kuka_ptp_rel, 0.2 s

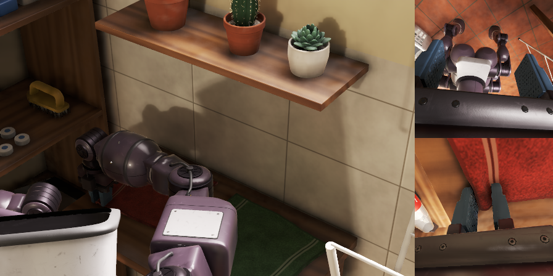R joints 110 39 -73 61 83 -85 84, 852 -87 815, 0 -2 -100, -62 -79 1, 22. L joints 94 36 -49 126 78 -115 101, 529 6 902, 0 0 -100, 0 -100 0, 94. Torso joints 94. Camera -579 -221 1988, 81 -9 -57, -12 -99 -2

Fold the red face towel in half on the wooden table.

R: PTP_REL {A1 0.07, A2 -0.08, A3 -0.14, A4 0.01, A5 -0.13, A6 -0.19, A7 0.15}
R: GRIP(18.6)
